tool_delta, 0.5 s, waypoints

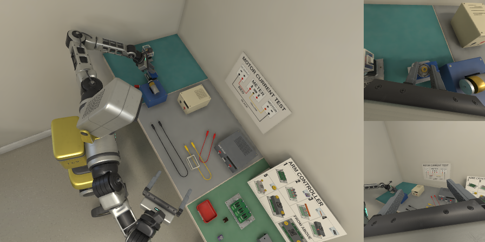R 147 801 171, 51 7 86, 86 -11 -50, 110. L 75 1209 973, 67 74 10, 14 1 -99, 28. Base. Camera 2164, 19 87 45, 98 -22 0

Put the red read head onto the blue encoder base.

R500500500 L514504475500500500500 B500500500
